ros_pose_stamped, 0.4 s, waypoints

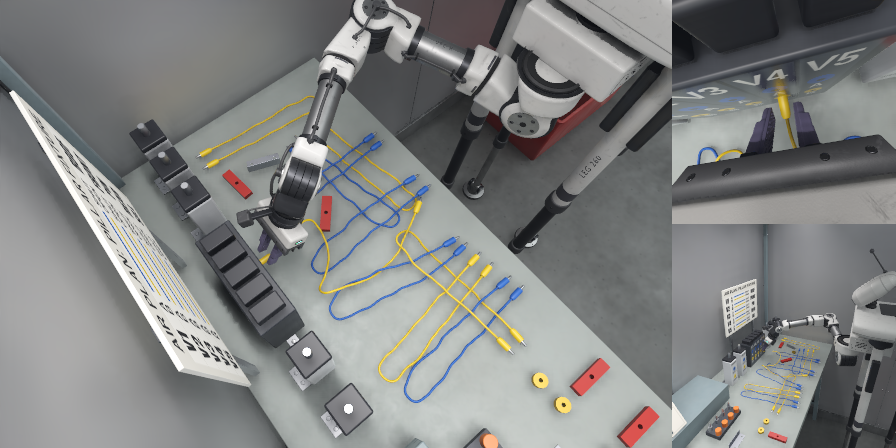R 820 -156 963, 50 -2 -87, -4 -100 0, 26. Base. Camera 885 192 1846, -23 -32 -92, -76 64 -3
pose: {position: {x: 0.8203, y: -0.1562, z: 0.9628}, orientation: {x: 0.966, y: -0.019, z: 0.257, w: 0.004}}
gripper: {position: 0.0257}
base: {forward: 0.0000, left: 0.0000, turn_left: 0.000}

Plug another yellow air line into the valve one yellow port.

pose: {position: {x: 0.7683, y: -0.1047, z: 1.0054}, orientation: {x: 0.964, y: 0.071, z: 0.257, w: -0.019}}
base: {forward: 0.0001, left: 0.0001, turn_left: 0.000}
